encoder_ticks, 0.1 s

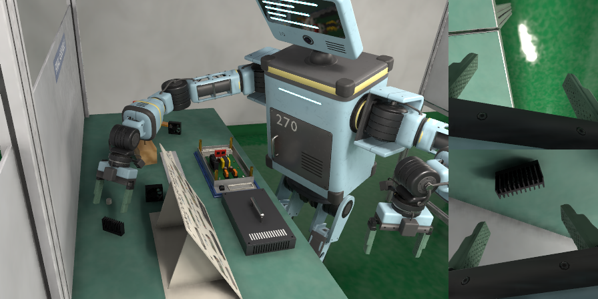R joints 91 30 -87 61 80 -56 7, 678 -217 105, 40 20 -89, -43 90 1, 92. L joints 109 102 -96 133 89 -91 79, 262 451 184, 1 1 -100, -74 68 0, 110. Torso joints 499. Base. Camera 1061 697 806, -60 -65 -46, -76 65 6
3082,2388,1056,2741,2962,1409,2128,92,3288,3206,957,3563,3060,1007,2945,110,499,0,0,2048

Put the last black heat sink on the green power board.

3078,2384,1037,2732,2969,1431,2126,92,3288,3205,957,3563,3059,1008,2945,110,499,0,0,2048
